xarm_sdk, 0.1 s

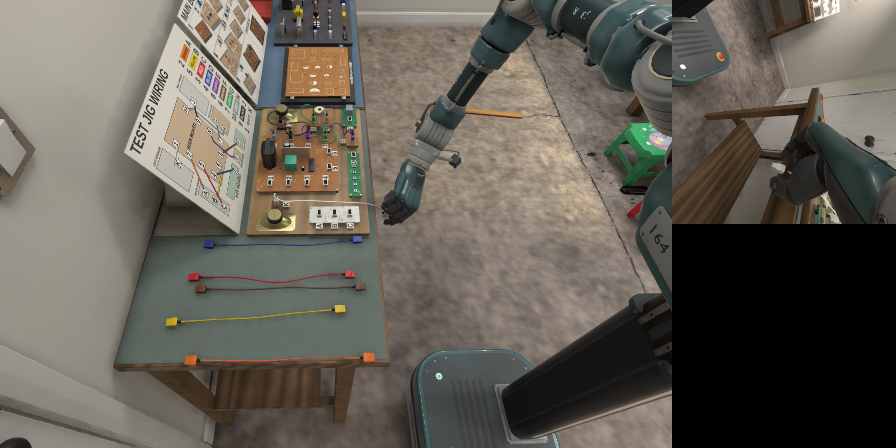R 325 -377 754, 59 1 -81, -3 100 -1, 17, tips 15 25 124, 15 70 125, 6 43 74, -10 40 66, -21 39 60. Base. Camera 478 207 1550, -3 -57 -82, -100 3 1
arm.set_servo_cartesian([325.4, -377.2, 753.9, -179.6, 35.9, -178.0])
arm.set_gripper_position(148)
arm.move_thumb(15.3, 24.7, 124.4)
arm.move_index(15.0, 69.6, 125.3)
arm.move_middle(5.9, 43.2, 74.1)
arm.move_ring(-10.2, 40.0, 66.1)
arm.move_little(-21.4, 38.7, 59.6)
base.move(0.0, 0.0, 0.0)

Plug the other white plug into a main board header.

arm.set_servo_cartesian([325.8, -377.6, 753.6, -179.6, 35.9, -178.0])
arm.set_gripper_position(127)
arm.move_thumb(15.3, 27.7, 124.4)
arm.move_index(14.9, 67.0, 125.2)
arm.move_middle(5.8, 43.3, 73.7)
arm.move_ring(-10.3, 40.0, 66.2)
arm.move_little(-21.1, 38.7, 59.7)
